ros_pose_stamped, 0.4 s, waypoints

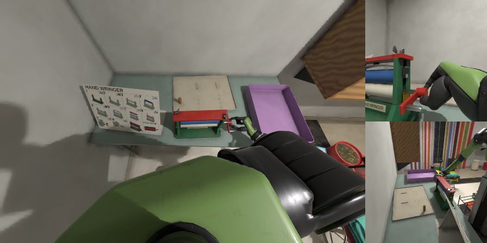R 331 -396 93, 60 60 -52, 76 -21 62, 8, tips 14 30 124, 15 62 125, 6 45 62, -10 43 56. Base. Camera 109 -19 762, 42 -13 -90, -29 -96 0
pose: {position: {x: 0.3307, y: -0.3955, z: 0.0927}, orientation: {x: 0.608, y: 0.627, z: 0.487, w: 0.005}}
gripper: {position: 0.0083}
thumb: {thumb_x: 0.0145, thumb_y: 0.0302, thumb_z: 0.1237}
index: {index_x: 0.0154, index_y: 0.0619, index_z: 0.1251}
middle: {middle_x: 0.0063, middle_y: 0.0450, middle_z: 0.0623}
ring: {ring_x: -0.0100, ring_y: 0.0432, ring_z: 0.0559}
base: {forward: 0.0000, left: 0.0000, turn_left: 0.000}

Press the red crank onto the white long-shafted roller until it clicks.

pose: {position: {x: 0.3321, y: -0.3905, z: 0.0926}, orientation: {x: 0.609, y: 0.626, z: 0.487, w: 0.006}}
gripper: {position: 0.0000}
thumb: {thumb_x: 0.0201, thumb_y: 0.0644, thumb_z: 0.1085}
index: {index_x: 0.0223, index_y: 0.0287, index_z: 0.1081}
middle: {middle_x: 0.0062, middle_y: 0.0446, middle_z: 0.0627}
ring: {ring_x: -0.0100, ring_y: 0.0432, ring_z: 0.0560}
